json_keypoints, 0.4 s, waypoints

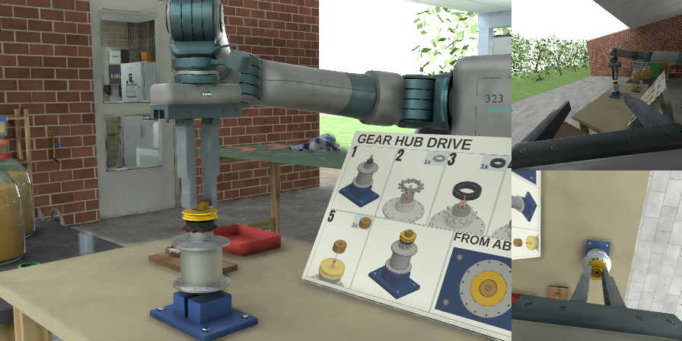R 718 -353 186, 0 0 -100, 95 -30 0, 25. L 652 356 302, 35 -93 -10, -93 -35 4, 128. Base. Camera 1398 176 333, -84 -53 -12, -53 85 -1
{"right": {"points": [718.3, -352.7, 306.1, 697.0, -346.1, 186.1, 739.7, -359.4, 186.1]}, "left": {"points": [610.3, 467.7, 313.9, 583.0, 329.7, 304.3, 721.3, 382.1, 299.0]}, "base": [0.0, 0.0, 0.000]}

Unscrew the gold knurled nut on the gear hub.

{"right": {"points": [719.2, -352.8, 306.3, 711.3, -359.2, 186.3, 726.8, -346.5, 186.3]}, "left": {"points": [610.2, 467.6, 314.0, 583.0, 329.6, 304.3, 721.3, 382.0, 299.1]}}
